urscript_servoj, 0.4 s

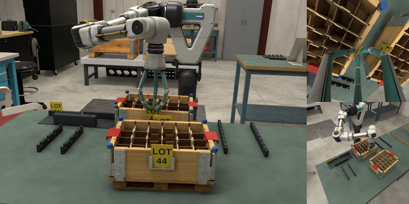R joints 73 42 -71 103 -105 98 -122, 495 -126 149, 7 0 -100, 100 -1 7, 17, tips 0 -15 199, 13 8 199, -13 8 199. Torso joints 444. Base. Camera 1520 -5 507, -94 -11 -31, -13 99 2
servoj([1.2734, 0.7361, -1.2423, 1.8049, -1.8263, 1.7084, -2.1271])
rq_move(230)
set_thumb([0.000, -0.015, 0.199])
set_index([0.013, 0.008, 0.199])
set_middle([-0.013, 0.008, 0.199])
set_torso([0.444])
set_base([0.000, 0.000, 0.0000])

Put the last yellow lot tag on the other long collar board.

servoj([1.3081, 0.7342, -1.2246, 1.8074, -1.7933, 1.7445, -2.1228])
rq_move(227)
set_thumb([0.000, -0.016, 0.200])
set_middle([-0.014, 0.009, 0.200])
